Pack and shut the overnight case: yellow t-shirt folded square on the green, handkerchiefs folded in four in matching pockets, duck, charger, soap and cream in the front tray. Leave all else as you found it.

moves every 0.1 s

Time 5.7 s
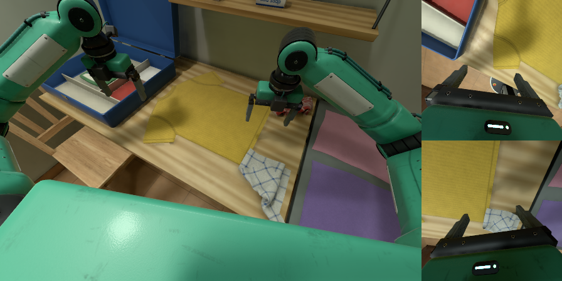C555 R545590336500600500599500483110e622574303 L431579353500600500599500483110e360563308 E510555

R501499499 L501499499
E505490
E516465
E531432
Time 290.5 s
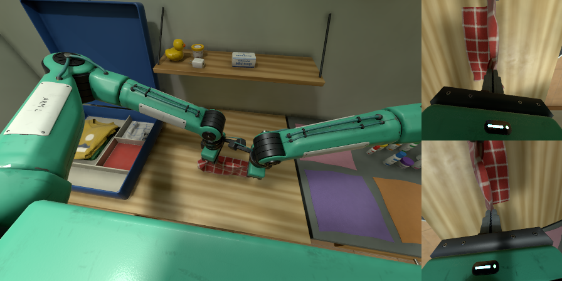C551 R538632325500597526523475594002e624546305 L504632333507600505458507410002e413547343 E509552

R499507499510500497500 L500507499501509500500
R499508500511501497500 L500507500501508499500
R500509501511501497500 L500510502501506499500
R500509502511501497500 L500512505501505500500
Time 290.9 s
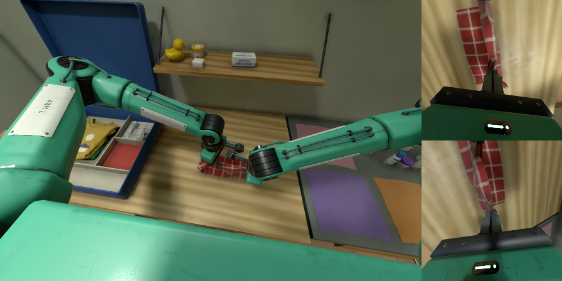C551 R538635325504592539523461589002e621550308 L505635334508600505449508414002e414549343 E509552

R501511503511501497500 L501512506501505500500
R501511504512500497500 L501511506502505499500
R500510503511500497500 L501510505502505499500
R500508502510501497500 L500508504501505499500
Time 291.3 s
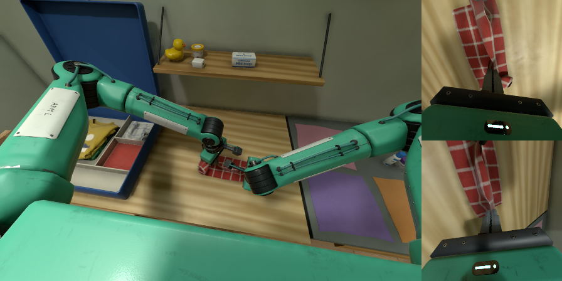C551 R538640327509583555521444580002e617557310 L505641337509599506442510419002e414552343 E509552

R500504501507501498500 L500505502
Re498501502
hold
hold
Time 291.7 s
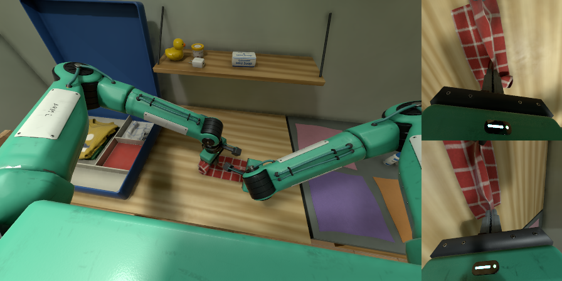C551 R538641327510581558521441578002e615559311 L505642337510599506441511420002e414553343 E509552

hold
hold
L500498500
hold
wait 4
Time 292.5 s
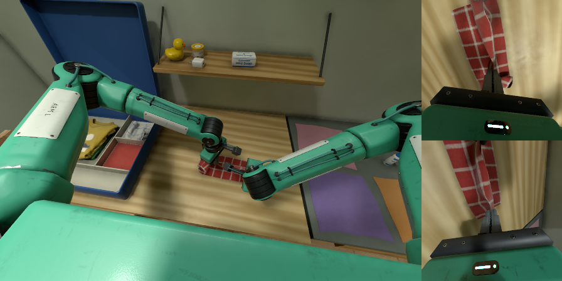C551 R538641327510581558521441578002e615559311 L505641337510599506441511420002e414553343 E509552

R500494498495499501500 L498492496499498501500
R500488496490499502500 L497485493499496501500e499490500
R500484495488499503500e507486496 L497482492499495501500e499488500
R499484495488498503500e512479493 L497482491498495501500
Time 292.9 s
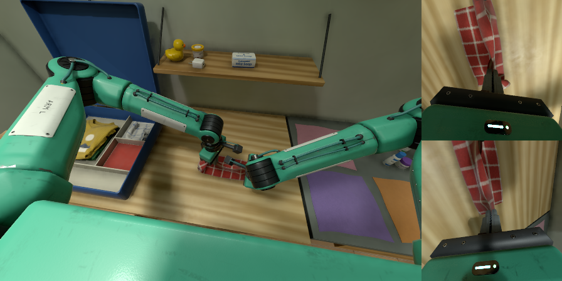C551 R538637326507588547521453586002e619553310 L504636335508600505446509416002e413549343 E509552

R498484495488498504500 L497481492498494501500
R497481495487499504500 L497478491498494501500
R497481492488498503500 L496479489498495502500
R497479491490498502500 L496478488498495501500
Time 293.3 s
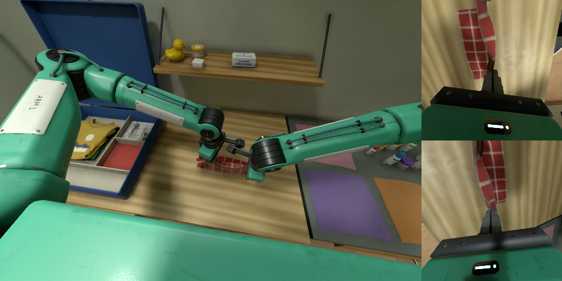C551 R537629323501595530521470593002e623545306 L503627331506600503453505412002e412545342 E509552

R496479490490498502500 L496478485498495501500
R494479488490497502500 L496477485498495501500
R494478487491497502500 L494477484498495501500
R494477486491497501500e501484497 L493478484498494501500
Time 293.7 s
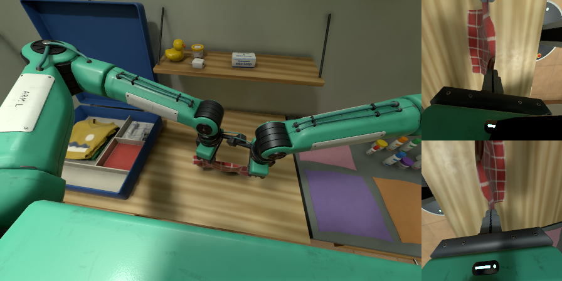C551 R535620318497599517518484597002e625539304 L501618325505600501460503408002e410540341 E509552

R493477486491498501500e499484498 L492479484498494501500e495486496
R492478485492498501500 L490479482498495501500
R490479484493499501500 L489478481499496501500
R488481482495499501500 L488479481499496500500
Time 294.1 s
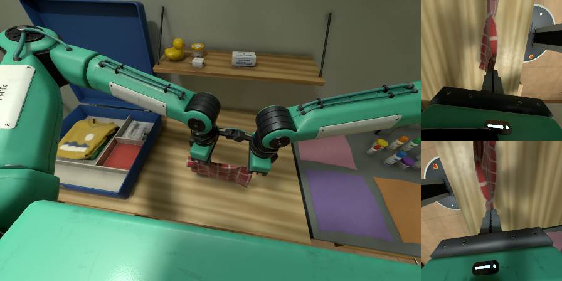C551 R531610312495600506516495599002e624532304 L496608317504600499467501406002e407533339 E509552

R488483483496500501500 L488482483499496500500
R489485486496500501500 L490485485500496500500
R494491492497500500500 L495492491
L499497497
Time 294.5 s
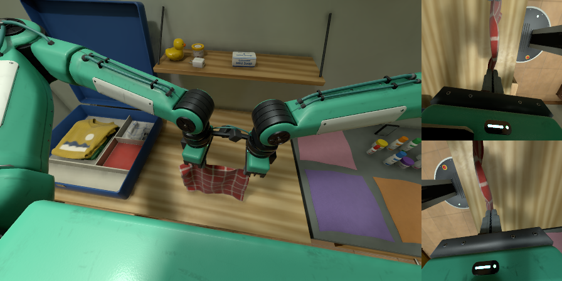C551 R528605308495600501515499599002e621530306 L493603313504600499471500404002e404530337 E509552

hold
R500500499
hold
hold
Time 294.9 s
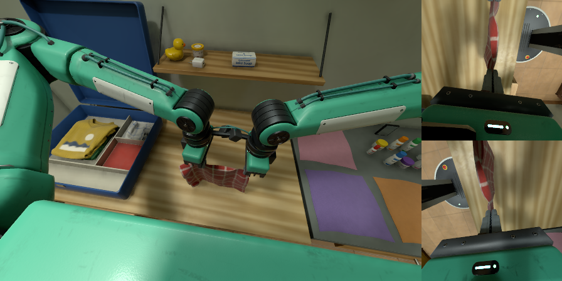C551 R528605308495600501515499599002e621530305 L493603313504600499471500404002e404530337 E509552

hold
hold
hold
L500499499500499500500
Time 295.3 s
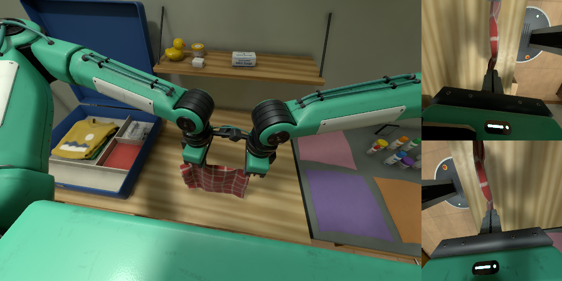C551 R528605308495600501515499599002e621530305 L493603313504600499471500404002e404530337 E509552

hold
hold
hold
hold
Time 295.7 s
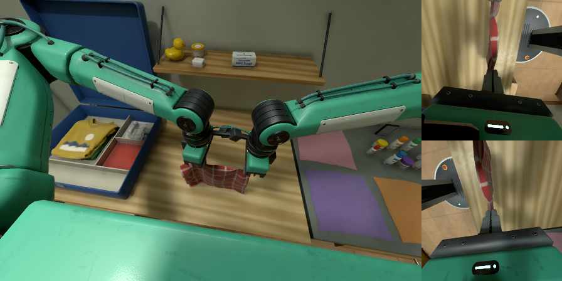C551 R528605308495600501515499599002e621530305 L493603313504600499472500404002e404530337 E509552

hold
hold
hold
hold
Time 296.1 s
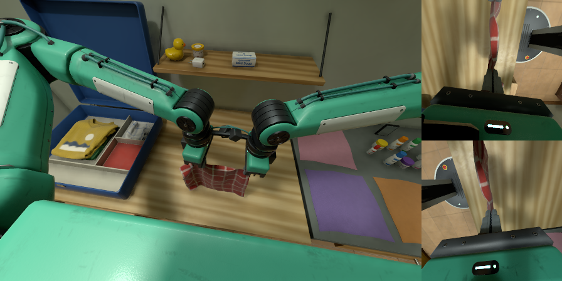C551 R528605308495600501515499599002e621530305 L493603313504600499472500404002e404530337 E509552

hold
hold
hold
hold
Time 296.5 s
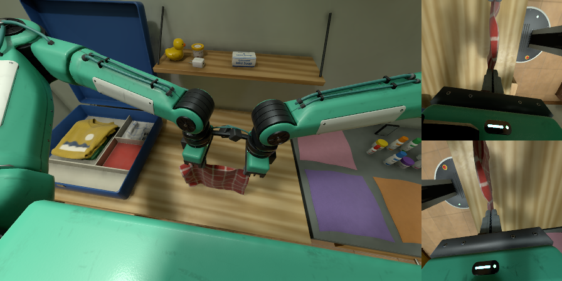C551 R528605308495600501515499599002e621530305 L493603313504600499472500404002e404530337 E509552

hold
hold
hold
hold
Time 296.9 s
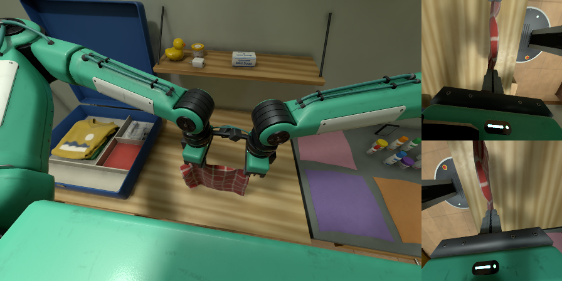C551 R528605308495600501515499599002e621530305 L493603313504600499472500404002e404530337 E509552

hold
hold
hold
hold
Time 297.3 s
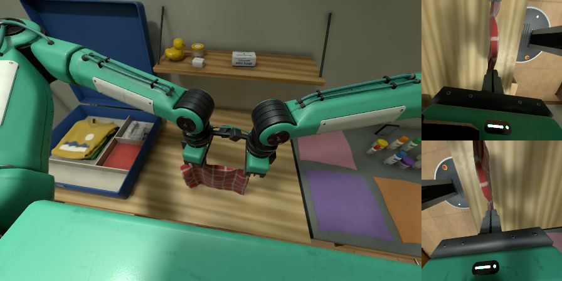C551 R528605308495600501515499599002e621530305 L493603313504600499472500404002e404530337 E509552

hold
hold
hold
hold
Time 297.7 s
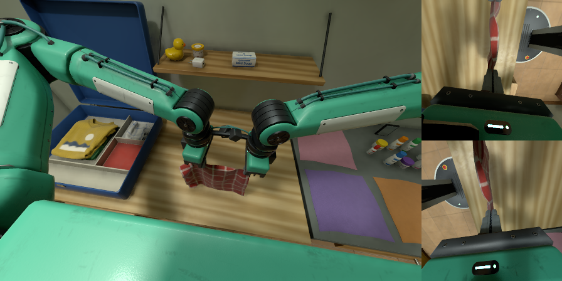C551 R528605308495600501515499599002e621530305 L493603313504600499472500404002e404530337 E509552

hold
hold
hold
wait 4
R500508500 L500509501
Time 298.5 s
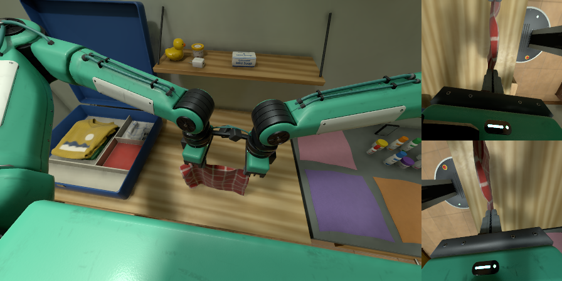C551 R528605308495600501515499599002e621530305 L493603313504600499472500404002e404530337 E509552

R500517503 L500517504
R501518508502500500500 L501517509500501500500
R502513512505500499500e500503502 L502511513500502500500
R503510515507500499500 L502509516500503500500
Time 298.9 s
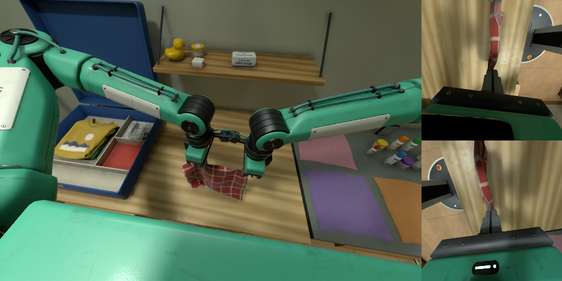C551 R528612311495600504515496599002e620533306 L494610316504600499470500405002e404534338 E509552

R503510517508500499500 L502509517500503500500
R503511517508500499500 L502511518501503500500e502504501
R503512516508500499500 L503513518501503500500e502506502
R504513514508500499500 L504514516500503500500e503510503
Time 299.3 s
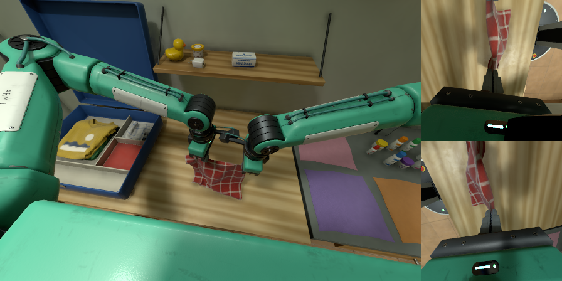C551 R530618320497598517515483597002e620535308 L495616326503600499465500406002e404537339 E509552

R504513514509500498500 L504515515500502500500e504511503
R503513514509500498500 L504515515501502500500e504510503
R503514513509500499500 L503514513501503500500e503510502
R504514513509500499500 L504514513e503509502
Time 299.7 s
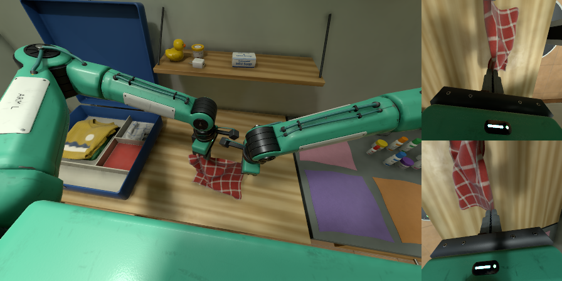C551 R531624325499596528515472595002e619539309 L497622331503600499462500408002e406542340 E509552

R505515513509500499500 L505515513500502500500e506511503
R505514513510500498500 L506515514e506509503
R505515513510500498500 L505516513e506510503
R505516513509500499500 L505516513500501500500e506511503
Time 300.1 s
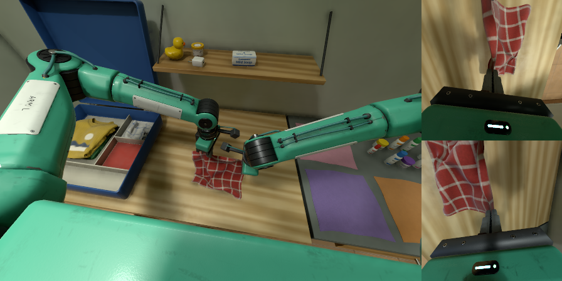C551 R533631332501590543514458589002e618544310 L499629338503600498460500408002e408545341 E509552

R504514513509500499500 L506515513e507510503
R505516511510500498500 L506517513501501499500
R506514512510500498500 L507515515
R506513512509500499500 L507515514501501500500
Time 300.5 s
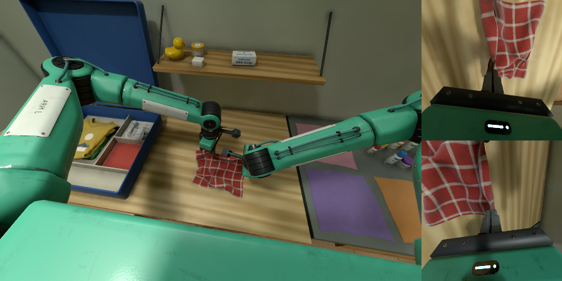C551 R536637338503584555513446583002e617550310 L502636345504600499459501409002e412549342 E509552

R506514512509500499500 L507516513502500500500
R507514513510500499500e497512501 L506515513502500499500
R507514512509500498500e497512501 L506516513502500499500
R507514512508500498500e500515499 L507516512502499499500
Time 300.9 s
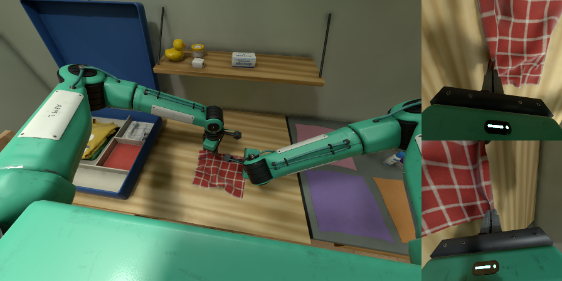C551 R539645344505576565512435575002e617556311 L505645351505600501459503409002e416554343 E509552

R508515511507500499500e501515498 L509517510502499499500
R509513509507500500500 L509516509503498499500
R508511506506500499500e506517494 L508515507503497499500
R505505504504500499500 L504509504502498499500
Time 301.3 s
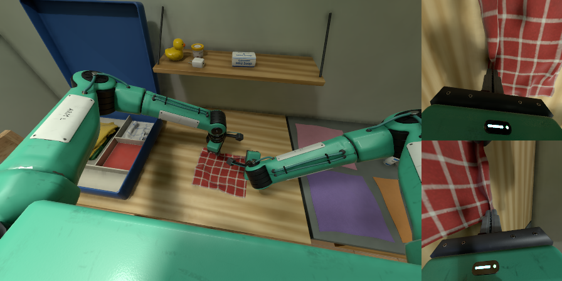C551 R542650347505570571511429569002e618563309 L508651354506600504461506408002e420559343 E509552

R502501501
hold
L500499499
hold
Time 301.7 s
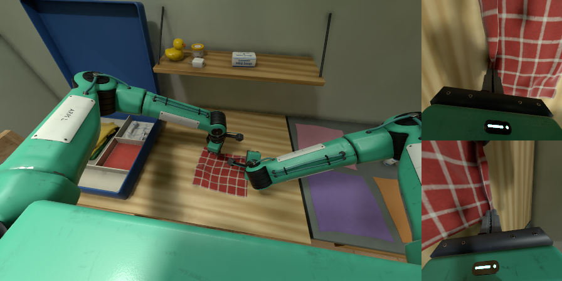C551 R542650348506569572511428568002e619564308 L508652355506600505462507408002e420559344 E509552

L500499499502500499500
R499500499501500500500 L499499499506499498500
R499500499 L499499499510497496500
R500500499501500500500 L499499499512496496500
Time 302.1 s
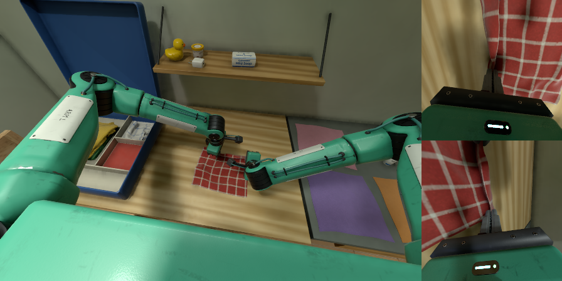C551 R542651348505569572511427568002e618565308 L508652355509599513464516408002e419559343 E509552

R500500499501500500500 L499499498513497496500
R500500499502500500500 L500498498513497495500e496501499
R500500499 L500498498512497495500
R500500499501500499500 L500498499512497496500
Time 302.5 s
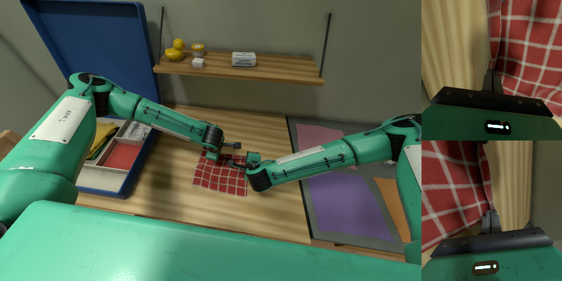C551 R542651348505567574511426567002e618565308 L508651355514594532470535411002e416560343 E509552

R500499499501501499514 L499498499511497496514
R500499499501500500505 L499498499508498497505
R499499500501500500505 L500498500505499498504
R500499501 L500498501
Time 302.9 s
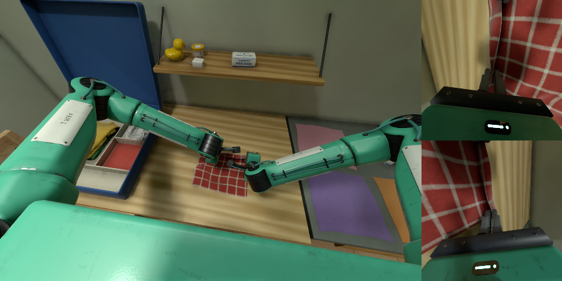C551 R542651348506566575511425566009e618566308 L508651355518588544475547415010e415563342 E509552

R500498502500500500512 L500498502501499500506
R500497502 L501498503
R500496502500500500506 L501497503500500500506
R501496502 L501497503
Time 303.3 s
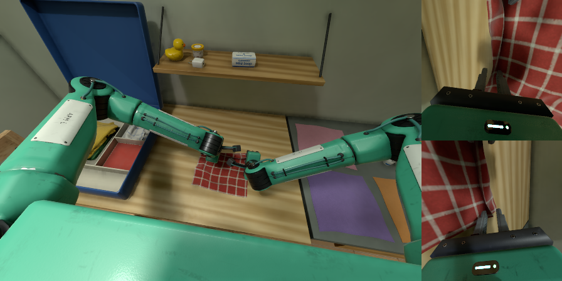C551 R542650349506567574511426566022e618565308 L509650356517588544475547415022e416563342 E509552

R501496503500500500506 L501497503500500500506
R500496502 L501498503
R500494500500500500504 L500496502500500500504
R500492496 L499492499
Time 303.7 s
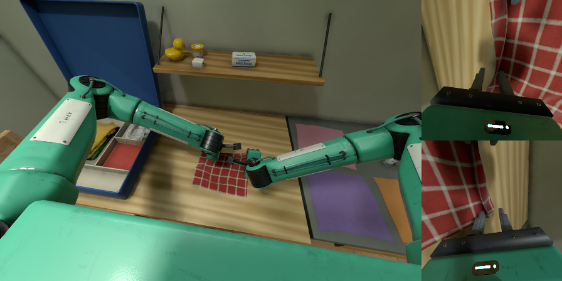C551 R543648350506567574511426566032e619564308 L509649358517588544475547415032e416562342 E509552

R499489491 L499487496
R498484485 L497480492
R497481482499500500506e502490500 L496477488499500500505e495484500
R497484483496501500500e502488501 L494481488498500501500
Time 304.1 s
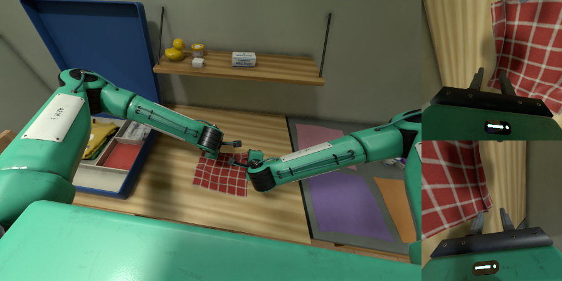C551 R542642344506568573511427567038e620561308 L508641354517589543475546415037e414557342 E509552

R497489486493501501500e502489500 L493488489495499502500
R497492488490501501500e502487500 L490493490493499503500
R497493490488502502504 L488495491492499503504
R497494490487502502500 L486495491491498503500
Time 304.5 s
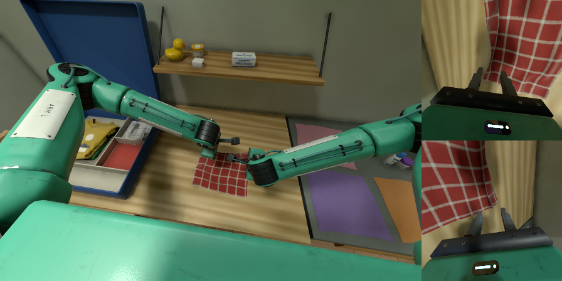C551 R541638339506578562514438577042e621556308 L503638350513593534475536410041e411553342 E509552

R497495491486502502500 L485495490491498504500
R497496492487501501500 L485496490492499504500
R498496492487502501506 L485497491492499503507
R498496492487502502500 L485498492491498503500
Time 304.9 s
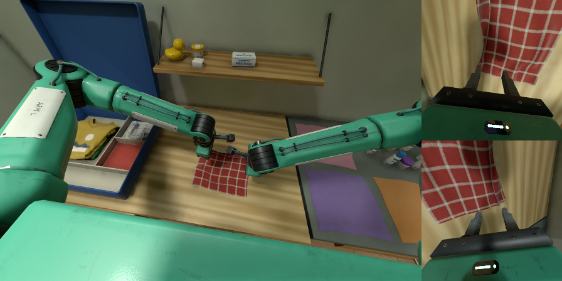C551 R540637335506589545517455588048e621551307 L497637347507597522475523406048e407550341 E509552

R497497494487502502500 L485498493491498504500
R497497495487501502500 L487497493492499504500
R498497495488501501500 L491497494493499503500
R499498497e497494502 L495499497
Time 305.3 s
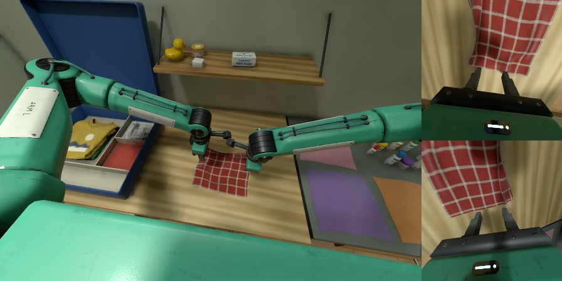C551 R539636334504596528520472594048e622548307 L492636344502599511476511403048e404549339 E509552

R499499498498500500500
hold
L500499499
R500501499499500501500 L499501498499500500500
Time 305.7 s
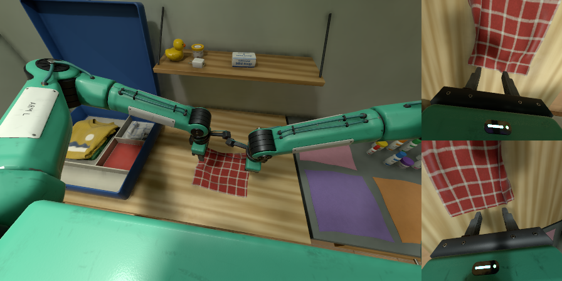C551 R539636334504596527520472594048e621547308 L492636344502599511476511403048e404549339 E509552

R501507497495500501500 L497507497498499500500
R501513496492500501500 L494513496497498501500
R501516496490499501500 L493516495496498501500
R501516496490499502500 L493517495496498500500e498509499
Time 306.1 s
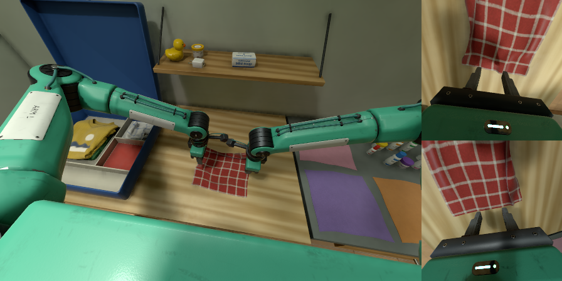C551 R539642332502599515519485597048e622550307 L489642343501600505479506402048e403552339 E509552

R501517496490499502500 L493518494496498500500e499510499
R501516497490500502500 L494517495497498500500e500511499
R500515498492500501500 L496515496497499501500e501510500
R500515499494500501500 L498514497498499500500e502509500
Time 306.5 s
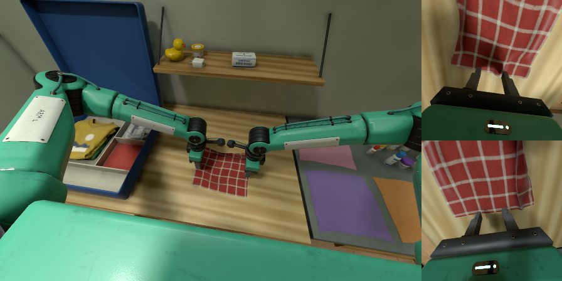C551 R539649332500600502519498598048e621554308 L487649341500600500481501402048e402556339 E509552

R501514499 L500513499499499500500
R501513499 L500512500
R500510499 L500510499
R500507499 L500507500
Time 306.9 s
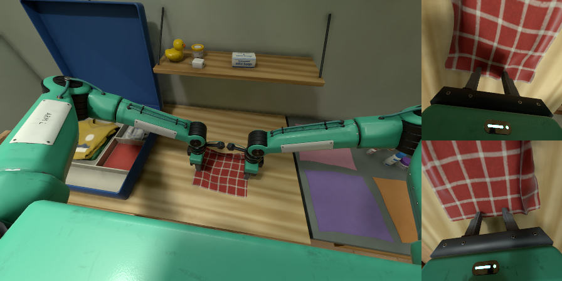C551 R540655332499600500519500598048e620558308 L487655341500600500482500402048e403560339 E509552

R500506499 L500506500
R499505499 L500504499
L500502499
R499503499
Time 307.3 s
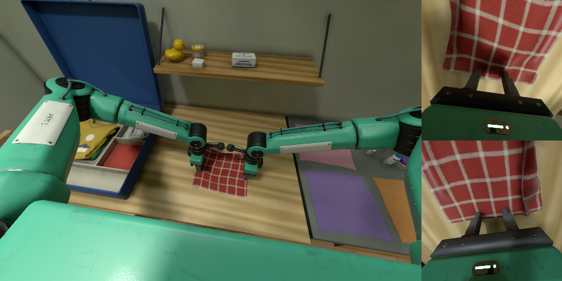C551 R540656332499600500519500598048e620560309 L487656342500600500482500402048e404561339 E509552

L499502499
R500503499500500500494 L499502499500500500493
hold
R500503499500500500494
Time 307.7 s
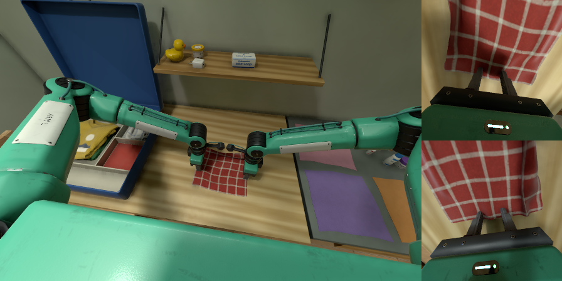C551 R539656332499600500519500598042e620560309 L487656342500600500482500402042e404561339 E509552

L500502499
R500503499500500500495 L500502499500500500496
hold
hold
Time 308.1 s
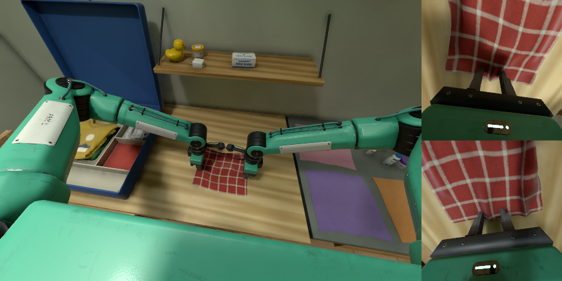C551 R539656332499600500519500598037e620560309 L487656342500600500482500402038e404561339 E509552

hold
R500503499500500500496 L499502499500500500495
hold
R500503499500500500495 L499502499500500500496
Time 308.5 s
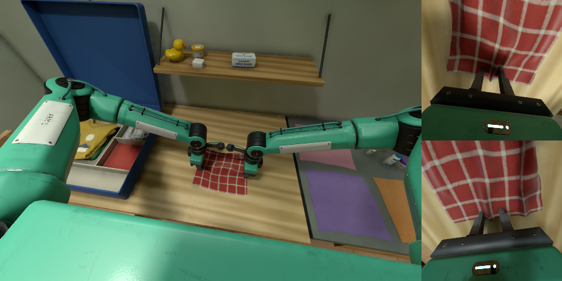C551 R539656332499600500519500598029e619560309 L487656342500600500482500402029e404561339 E509552

hold
R500503499500500500496 L500502499500500500496
hold
R500503499500500500495 L500502499500500500495
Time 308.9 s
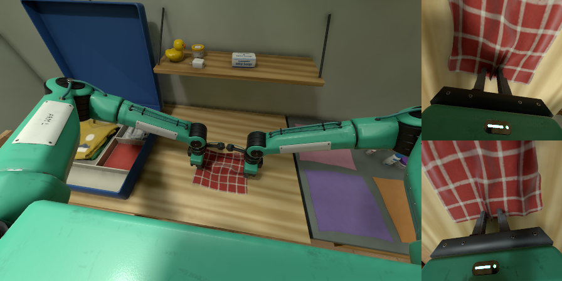C551 R539656332499600500519500598020e619560309 L487656342500600500482500402020e404561339 E509552

hold
R500503499500500500496 L499502499500500500496
hold
R500503499500500500495 L499502499500500500495
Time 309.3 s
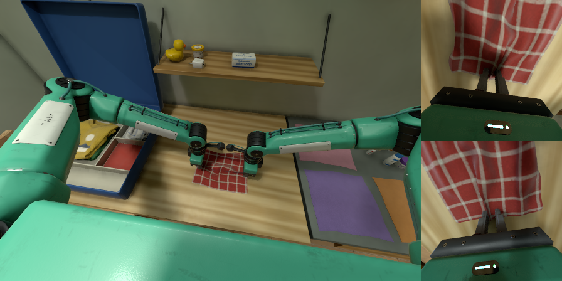C551 R539656332499600500519500598017e619560309 L487656342500600500482500402017e404561339 E509552

hold
R501503499500500500497 L500502499500500500496
hold
R501503499500500500497 L500502500500500500497
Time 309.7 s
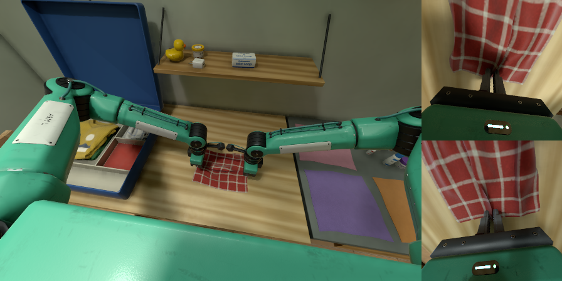C551 R539656332499600500519500598004e620560309 L488656342500600500482500402002e404561339 E509552

hold
hold
hold
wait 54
R501493499 L499494499
